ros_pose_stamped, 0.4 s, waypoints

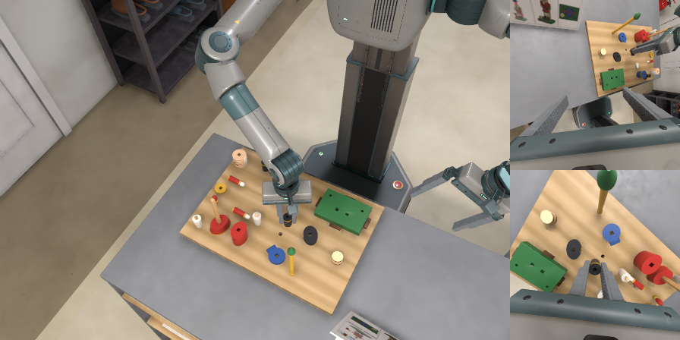R 646 14 945, 0 0 -100, 50 -87 0, 25. L 520 368 1099, 7 -47 -88, -1 -88 47, 128. Base. Camera 1194 330 2101, -46 -34 -82, -51 86 -7
right_pose: {position: {x: 0.6457, y: 0.0141, z: 0.9452}, orientation: {x: -0.966, y: -0.259, z: -0.001, w: 0.001}}
right_gripper: {position: 0.0252}
left_pose: {position: {x: 0.5204, y: 0.3685, z: 1.0995}, orientation: {x: 0.969, y: 0.001, z: 0.034, w: 0.245}}
left_gripper: {position: 0.1280}
base: {forward: 0.0000, left: 0.0000, turn_left: 0.000}

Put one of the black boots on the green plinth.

right_pose: {position: {x: 0.5697, y: 0.0925, z: 0.9668}, orientation: {x: -0.966, y: -0.259, z: 0.000, w: -0.003}}
right_gripper: {position: 0.0002}
left_pose: {position: {x: 0.5203, y: 0.3689, z: 1.0994}, orientation: {x: 0.969, y: 0.001, z: 0.034, w: 0.245}}
base: {forward: -0.0001, left: -0.0001, turn_left: 0.000}
